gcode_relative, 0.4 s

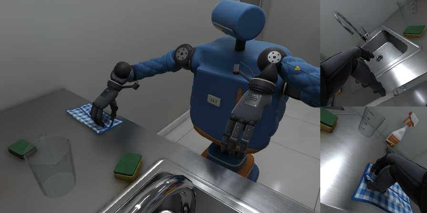R 518 -350 28, 7 -1 -100, 99 -8 7, 33, tips 17 22 123, 26 72 125, 6 72 124, -15 72 121. L 472 174 167, 0 0 -100, -100 0 0, 96, tips 17 13 122, 29 -106 123, 6 -107 125, -18 -107 121. Camera 994 329 563, -67 -55 -51, -63 78 -1

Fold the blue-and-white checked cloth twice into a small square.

T1 G91 G1 X-5.1 Y-4.8 Z-1.0 A0.8 B12.2 C2.0 S46.0
T1 M100 (thumb) 0.0 -3.0 0.0
T1 M100 (index) 1.0 2.9 0.0
T1 M100 (middle) 0.0 3.0 0.0
T1 M100 (ring) -1.0 3.0 0.0
